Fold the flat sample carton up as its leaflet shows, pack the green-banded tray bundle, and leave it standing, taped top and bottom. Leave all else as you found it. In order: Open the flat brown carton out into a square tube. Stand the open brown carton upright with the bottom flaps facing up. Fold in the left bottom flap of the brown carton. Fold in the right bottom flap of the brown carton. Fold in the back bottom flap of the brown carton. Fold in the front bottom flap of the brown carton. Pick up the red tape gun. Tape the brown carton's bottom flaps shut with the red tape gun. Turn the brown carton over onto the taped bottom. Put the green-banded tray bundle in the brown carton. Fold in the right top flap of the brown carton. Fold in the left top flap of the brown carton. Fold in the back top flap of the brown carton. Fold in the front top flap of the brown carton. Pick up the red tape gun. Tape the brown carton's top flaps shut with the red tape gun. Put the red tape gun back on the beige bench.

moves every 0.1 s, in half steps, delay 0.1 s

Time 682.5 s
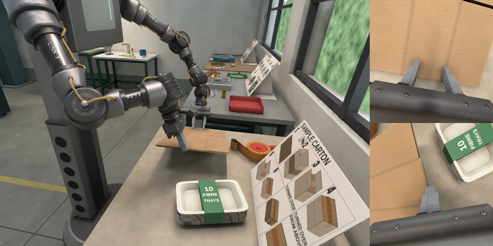C527 R500616418533594490480497402000e438555378 L519646515489580441402501519049e491537572

R522486586511500515500e598434530 L489520463483502504500
R527498612514500518500e591448559 L487520461485502505500
R509502505499500502514e501500498 L507506505499500502500
R507502492499500497505e486510486 L506510500497500501500
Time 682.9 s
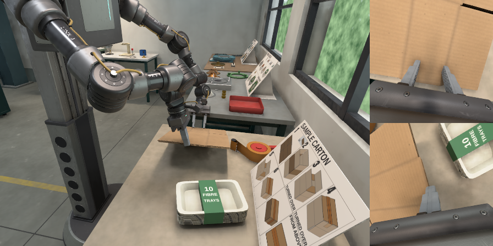C527 R502614423527596488478494403000e452545382 L519645516489579439402501519049e491537573

Re485508483
Re504496500
R500502506e510484487 L499514502
L499512502
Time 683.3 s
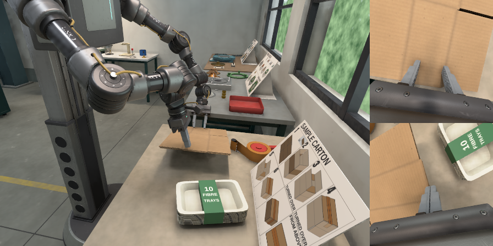C527 R502614422528595488478494403000e451544380 L520646516489579440402501519049e491537573

hold
R500500500 L500504504
L499506502501500503500
L497510497512502502500
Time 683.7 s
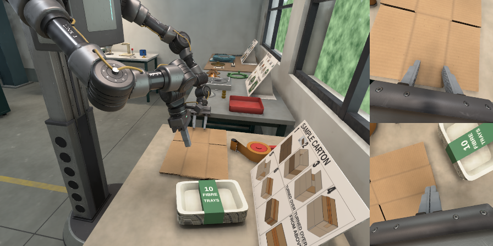C527 R503614421528595489478495403000e452543378 L520646516490580441402501519049e491537572

R501500503 L497514492517502500500
L495514490515502499500
L493510491509502499500
L488510487
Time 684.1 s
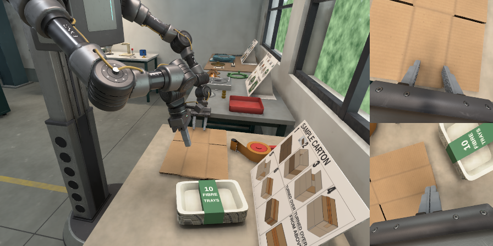C527 R502614422528595489478495403000e452543379 L520648515490586449402500519049e493535569

L481510478
L475510471500504500500
L469510464
L466510461501504503500
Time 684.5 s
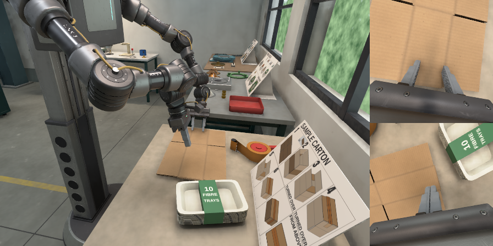C527 R503614422528595488478495403000e452543379 L517648511490586450402501521049e493535568

R496508488 L469510464501504503500
R490520475501500498500e477502470 L474510468
R485530462501500496500e467498453 L481508478
R480534458504500495500 L488506487502502501500
